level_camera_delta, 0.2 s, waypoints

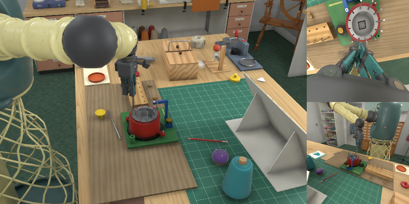R -96 704 1054, 0 100 0, -29 0 -96, 2. Base. Camera 919, 0 58 81, 100 0 0

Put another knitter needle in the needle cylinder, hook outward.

R500506500500500500498 B500500500
